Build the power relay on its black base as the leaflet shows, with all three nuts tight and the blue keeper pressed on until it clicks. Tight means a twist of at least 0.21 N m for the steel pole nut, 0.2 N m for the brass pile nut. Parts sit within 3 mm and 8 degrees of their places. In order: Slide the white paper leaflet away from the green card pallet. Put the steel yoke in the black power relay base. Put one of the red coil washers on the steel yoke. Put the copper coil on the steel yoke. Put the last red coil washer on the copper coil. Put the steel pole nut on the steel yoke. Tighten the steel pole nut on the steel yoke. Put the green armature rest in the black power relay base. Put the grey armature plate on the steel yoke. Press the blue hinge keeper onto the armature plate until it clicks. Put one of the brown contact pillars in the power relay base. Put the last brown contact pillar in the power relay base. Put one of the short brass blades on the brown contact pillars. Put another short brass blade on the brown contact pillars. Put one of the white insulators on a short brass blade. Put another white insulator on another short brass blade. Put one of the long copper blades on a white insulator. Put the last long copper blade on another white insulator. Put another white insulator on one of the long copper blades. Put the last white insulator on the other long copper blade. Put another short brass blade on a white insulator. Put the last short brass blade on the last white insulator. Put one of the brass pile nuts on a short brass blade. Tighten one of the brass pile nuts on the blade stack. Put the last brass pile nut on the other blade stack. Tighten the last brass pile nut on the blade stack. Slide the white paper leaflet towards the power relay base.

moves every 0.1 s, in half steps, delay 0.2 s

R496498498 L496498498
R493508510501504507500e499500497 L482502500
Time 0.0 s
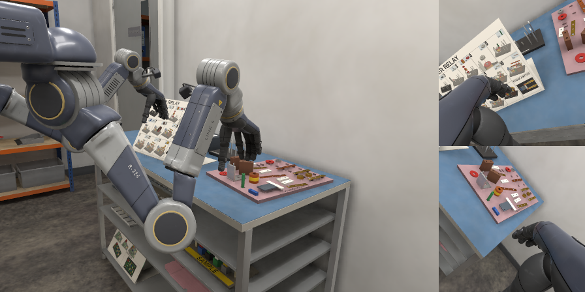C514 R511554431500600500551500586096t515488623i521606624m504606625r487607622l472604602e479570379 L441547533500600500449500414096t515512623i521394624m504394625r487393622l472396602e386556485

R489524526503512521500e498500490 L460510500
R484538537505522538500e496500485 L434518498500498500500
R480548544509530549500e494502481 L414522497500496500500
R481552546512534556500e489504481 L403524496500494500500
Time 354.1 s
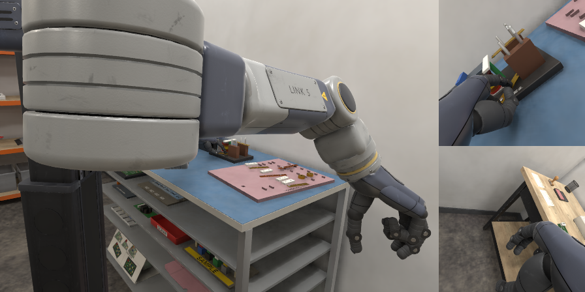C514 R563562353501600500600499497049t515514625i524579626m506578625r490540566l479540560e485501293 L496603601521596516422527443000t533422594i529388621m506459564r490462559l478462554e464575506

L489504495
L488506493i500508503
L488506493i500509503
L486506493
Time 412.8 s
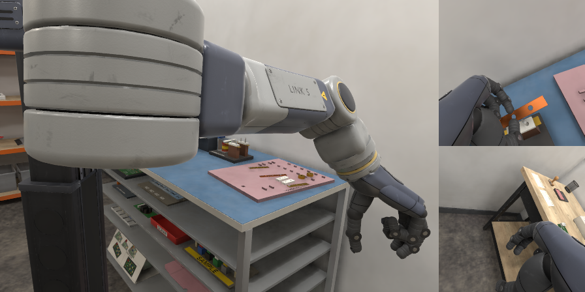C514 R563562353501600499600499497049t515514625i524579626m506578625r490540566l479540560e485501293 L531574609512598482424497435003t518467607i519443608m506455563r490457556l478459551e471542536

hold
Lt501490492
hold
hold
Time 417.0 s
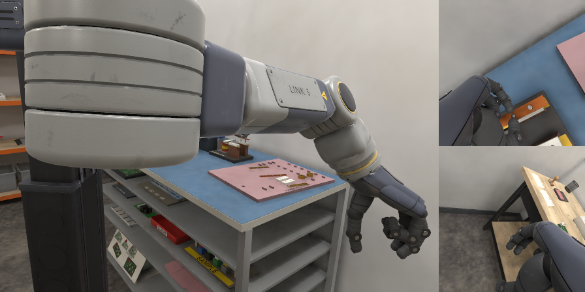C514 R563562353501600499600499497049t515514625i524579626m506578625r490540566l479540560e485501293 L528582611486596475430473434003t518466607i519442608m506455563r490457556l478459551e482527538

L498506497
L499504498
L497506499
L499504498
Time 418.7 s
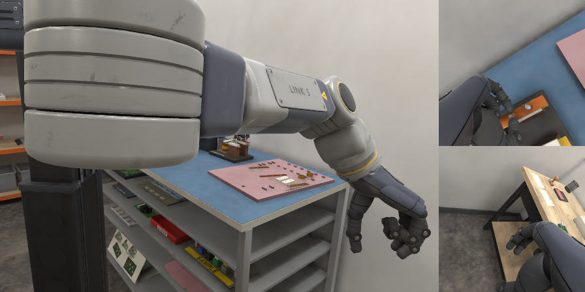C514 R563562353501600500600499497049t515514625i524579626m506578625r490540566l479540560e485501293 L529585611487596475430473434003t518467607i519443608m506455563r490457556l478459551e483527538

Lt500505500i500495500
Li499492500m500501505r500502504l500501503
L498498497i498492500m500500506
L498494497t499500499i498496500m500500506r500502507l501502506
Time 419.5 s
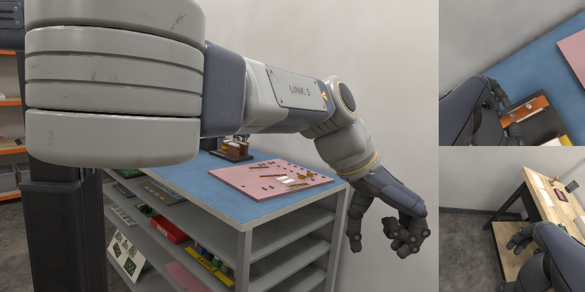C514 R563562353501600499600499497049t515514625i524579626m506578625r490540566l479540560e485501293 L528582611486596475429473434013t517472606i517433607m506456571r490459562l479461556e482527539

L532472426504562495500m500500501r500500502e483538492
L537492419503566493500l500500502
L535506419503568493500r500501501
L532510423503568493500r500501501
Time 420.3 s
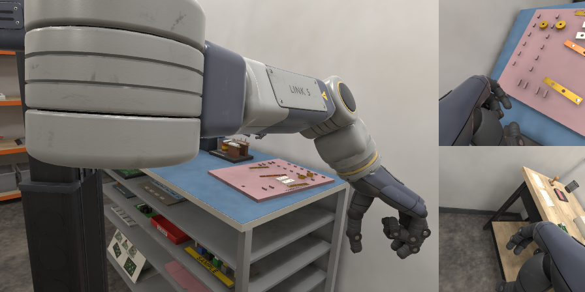C514 R563562353501600499600499497049t515514625i524579626m506578625r490540566l479540560e485501293 L541577583482598497402483513011t517472606i517434607m506457574r490460566l478461559e480543534

L530512429497566492500
L528512431497566492500
L528514431496566493500e532492493
L530516429493566493500
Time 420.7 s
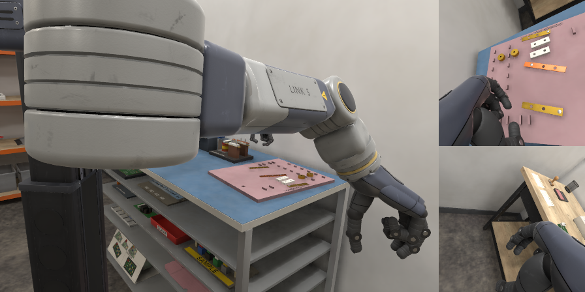C514 R563562353501600499600499497049t515514625i524579626m506578625r490540566l479540560e485501293 L549580568489599504421489560011t517472606i517434607m506457574r490460566l478461559e486544531

L529516428493568493500
L530520427494566494500
L533526427494562494500
L532530433495556496500
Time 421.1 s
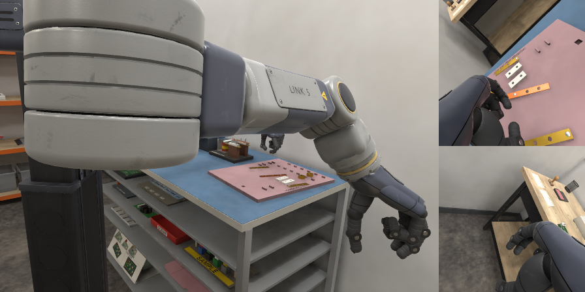C514 R563562353501600499600499497049t515514625i524579626m506578625r490540566l479540560e485501293 L556584552496600504462495592012t517472606i517434607m506457574r490460566l478461559e495542528

L521532452496542498500
L509530474497526499500
L502516489497512499500
L498504497
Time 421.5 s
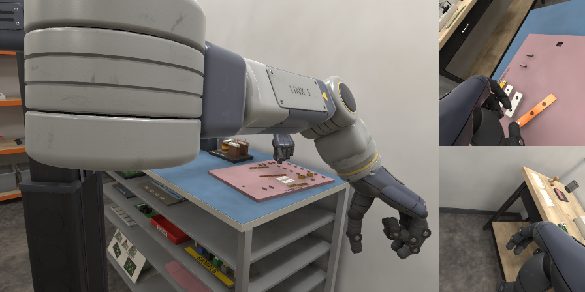C514 R563562352501600500600499497049t515514625i524579626m506578625r490540566l479540560e485501293 L562592539499600501500499600012t517472606i517434607m506457574r490460566l478461559e504540523

hold
L497498499
L496500498
L488510496
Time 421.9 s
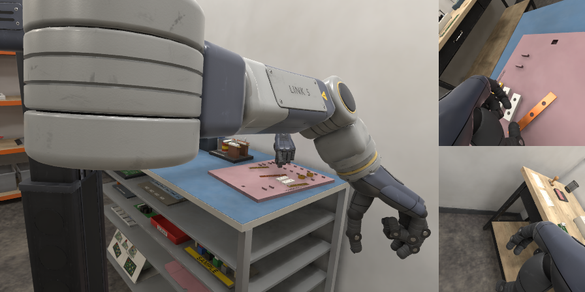C514 R563562353501600500600499497049t515514625i524579626m506578625r490540566l479540560e485501293 L562593539499600500501500600012t517472606i517434607m506457574r490460566l478461559e505540523

L479524495500502500500
L478536496
L482542495500502500500
L488536496
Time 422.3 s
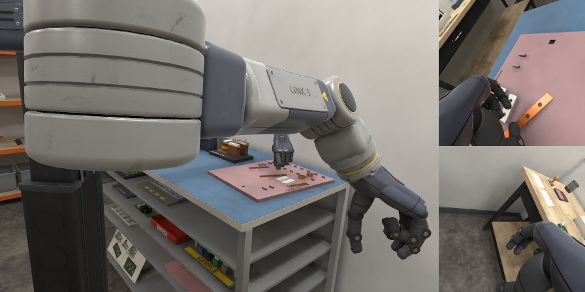C514 R563562353501600500600499497049t515514625i524579626m506578625r490540566l479540560e485501293 L560596538499600500502500600012t517472606i517434607m506457574r490460566l478461559e502544523

L494524499
L497512499
hold
L497500499t500500501i500500501
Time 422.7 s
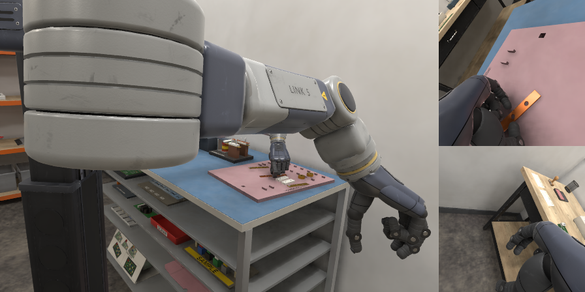C514 R563562353501600500600499497049t515514625i524579626m506578625r490540566l479540560e485501293 L558604538499600500503500600011t517472606i517434607m506457574r490460566l478461559e502546522

hold
Lt500496500i500503501
Lt500495500i500504501
L497502499i500505500
Li500505500
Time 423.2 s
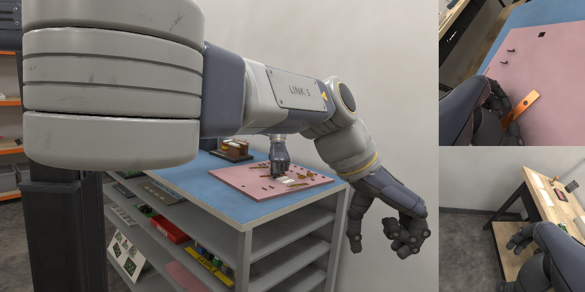C514 R563562352501600500600499497049t515514625i524579626m506578625r490540566l479540560e485501293 L558603538499600500503500600008t517469606i518436607m506457574r490460566l478461559e502546522

Li500505500
Lt500502500i500501500
Lt501499499i501502499m500500499r500500498l501500499
Lt501499498m500500497r500500497l501500498
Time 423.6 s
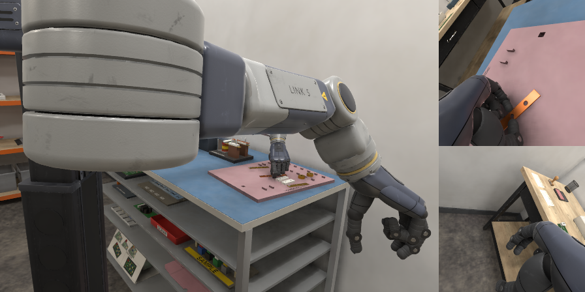C514 R563562352501600500600499497049t515514625i524579626m506578625r490540566l479540560e485501293 L558603538499600500503500600005t517468606i518440608m506457574r490460566l478461559e502546522

Lt501496498i501504499
Lt500497499m500500497r500500498l500500498
Lm500500498r500499498
Li500503499l500499498
Lm500500499
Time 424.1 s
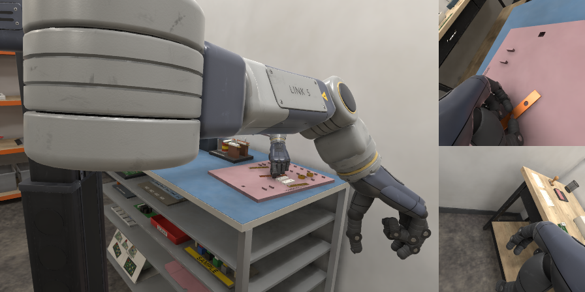C514 R563562352501600500600499497049t515514625i524579626m506578625r490540566l479540560e485501293 L558604538499600500503500600004t518467605i519440607m506456570r490460563l479461557e502546522

hold
hold
L498476501500496500500
L498452504500490500500
L491430511500474500500
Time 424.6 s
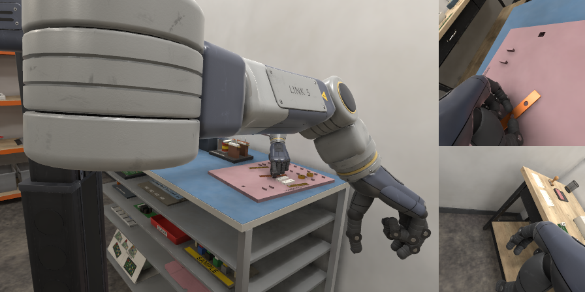C514 R563562353501600500600499497049t515514625i524579626m506578625r490540566l479540560e485501293 L558602538499600500501500600003t518467606i518440607m506456569r490459562l479460555e501546522

L482420519500458500500t500497499i500504499r500500499
L475426534501450502500
L470438544499446503500
L464450551498446501500
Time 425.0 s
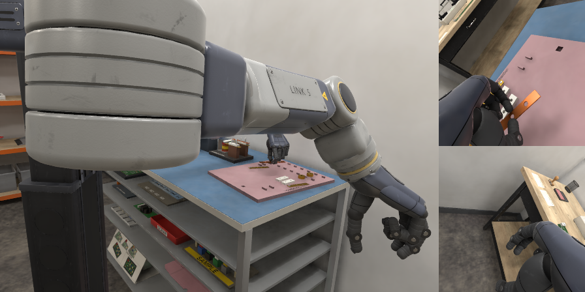C514 R563562353501600500600499497049t515514625i524579626m506578625r490540566l479540560e485501293 L555586543499600500473499596003t517467606i518440608m506457569r490459561l479460555e493548526

L459462554498446501500t501496499i501505498
L457470555499446503500
L460476556501446502500t500495498i501506497m500500499
L460478556501446502500t500494497i501507496m500499498r499499499l500500499e460506508
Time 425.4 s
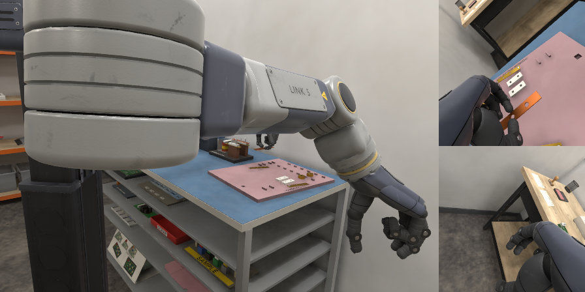C514 R563562353501600499600499497049t515514625i524579626m506578625r490540566l479540560e485501293 L546576557497600498432499573003t518467607i518441608m506457569r490459561l479460555e484550528

L457480555498446501500
L459480557498446501500t501492497i502508496m500499498r500499498l500500498
L460480556498446501500
L460480556500446500500t501491496i502509495m500500498r500499498l500499498
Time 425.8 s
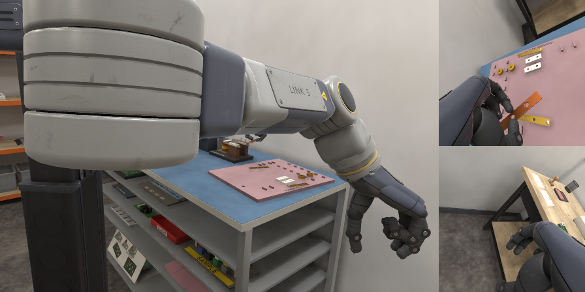C514 R563562353501600500600499497049t515514625i524579626m506578625r490540566l479540560e485501293 L538573568497600496410499544004t517467607i518441608m506456567r490458560l478460554e476552530

L459480557501446502500
L457478558499446503500t501490495i501510494m500500498r500499498
L454478560498446501500
L451486564500446500500
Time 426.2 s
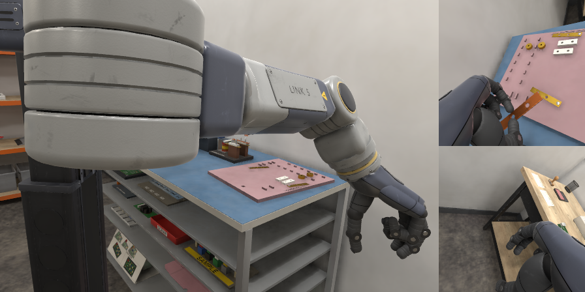C514 R563562353501600500600499497049t515514625i524579626m506578625r490540566l479540560e485501293 L529569581498600494400498503003t517467607i519441608m506455565r490458558l478459552e470552530

L451496567500446500500m500500498r500500499l500500499
L456518561500450500500
L465540548500458500500e482514491
L480546528500476500500
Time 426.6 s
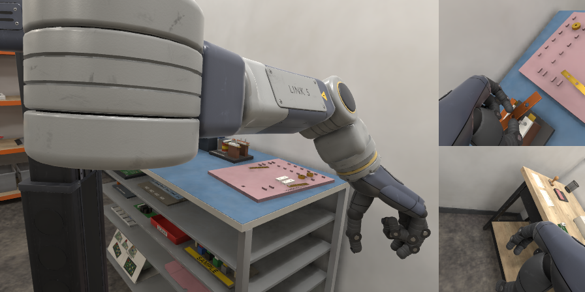C514 R563562353501600500600499497049t515514625i524579626m506578625r490540566l479540560e485501293 L520569596501600493407498463004t517467607i518441608m506455563r490457557l478459551e466552531

L492538513500492500500
L497520502
L499504498503500501500
hold
